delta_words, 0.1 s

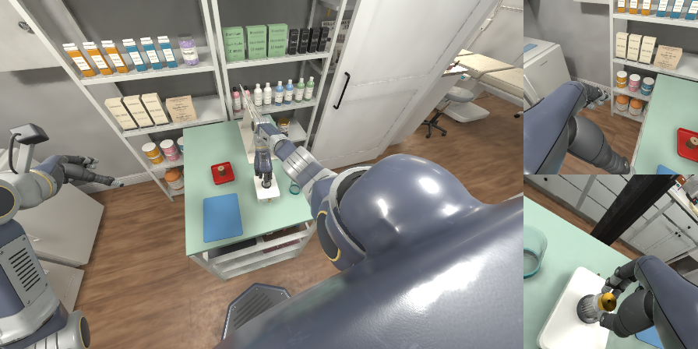R 24 653 501, 0 100 0, 11 0 -99, 22, tips 14 27 124, 24 64 126, 6 64 126, -10 41 66, -21 39 59. L -403 349 280, 29 81 51, 84 4 -54, 96, tips 15 12 123, 21 -106 124, 4 -106 125, -13 -107 122, -28 -104 102. Base. Head -36 52. Camera 760, 0 79 62, 100 0 0

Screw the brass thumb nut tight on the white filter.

R down 3 cw 21 close 16t503516496i499491497m500494497r500500498l501500497 L right 0 tipaway 0 B500500500 E500499
